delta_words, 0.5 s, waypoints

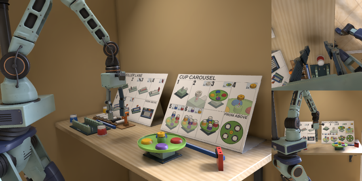R -103 244 1036, 0 100 0, -69 0 -72, 57. Base. Camera 1171, -1 14 99, 100 7 0

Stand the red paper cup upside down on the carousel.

R left 90 down 25 away 99 ccw 5 B500500500
